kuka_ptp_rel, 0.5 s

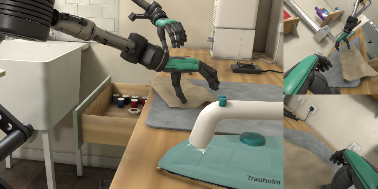R joints 92 6 -106 75 -162 48 -88, 646 127 216, 45 14 -88, 84 27 47, 73, tips 15 3 125, 21 91 126, 4 91 125, -12 91 122, -27 92 108. L joints -45 127 0 63 37 71 57, 550 435 284, 31 -37 -87, -42 77 -48, 62, tips 15 -8 125, 21 -86 125, 4 -85 125, -12 -86 121, -28 -88 109. Torso joints 243. Camera 607 -720 471, -13 94 -31, 99 15 3

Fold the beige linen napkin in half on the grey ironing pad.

R: PTP_REL {A1 -0.04, A2 -0.52, A3 0.03, A4 -1.70, A5 0.52, A6 -1.11, A7 -0.60}
R: GRIP(73.8)
R: SET_thumb({thumb_x -0.5, thumb_y -0.9, thumb_z -0.3})
L: PTP_REL {A1 -0.17, A2 0.04, A3 0.09, A4 -0.14, A5 0.04, A6 0.05, A7 0.03}
